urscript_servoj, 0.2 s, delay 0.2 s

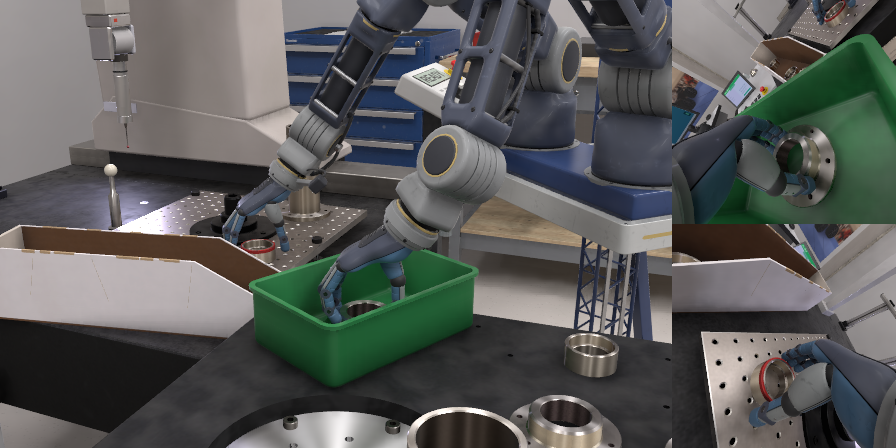R joints -29 58 -36 113 148 24 -116, 735 -140 51, 0 0 -100, 98 -22 0, 74, tips 13 -4 105, 18 83 105, 3 83 105, -10 83 102. L joints 23 47 -1 106 82 32 -132, 708 252 98, 0 0 -100, -82 57 0, 59, tips 14 -4 105, 18 -75 105, 4 -76 105, -11 -70 102. Torso joints 515. Camera 1032 1000 481, -34 -89 -32, -93 36 -1
servoj([-0.5100, 1.0120, -0.6316, 1.9775, 2.5858, 0.4213, -2.0291]) # right
rq_move(22) # right
set_thumb([0.013, -0.004, 0.105]) # right
set_index([0.018, 0.083, 0.105]) # right
set_middle([0.003, 0.083, 0.105]) # right
set_ring([-0.010, 0.083, 0.102]) # right
servoj([0.3996, 0.8140, -0.0210, 1.8564, 1.4297, 0.5622, -2.3124]) # left
rq_move(69) # left
set_thumb([0.014, -0.004, 0.105]) # left
set_index([0.018, -0.075, 0.105]) # left
set_middle([0.004, -0.076, 0.105]) # left
set_ring([-0.011, -0.070, 0.102]) # left
set_torso([0.515])

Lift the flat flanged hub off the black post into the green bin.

servoj([-0.5096, 1.0147, -0.6326, 1.9770, 2.5869, 0.4231, -2.0289]) # right
rq_move(39) # right
set_thumb([0.013, -0.001, 0.105]) # right
set_index([0.018, 0.079, 0.105]) # right
set_middle([0.003, 0.078, 0.105]) # right
set_ring([-0.010, 0.078, 0.102]) # right
servoj([0.4041, 0.8264, -0.0151, 1.8536, 1.4428, 0.5577, -2.3308]) # left
rq_move(116) # left
set_thumb([0.014, -0.035, 0.100]) # left
set_index([0.017, -0.057, 0.104]) # left
set_middle([0.004, -0.066, 0.104]) # left
set_ring([-0.010, -0.067, 0.102]) # left
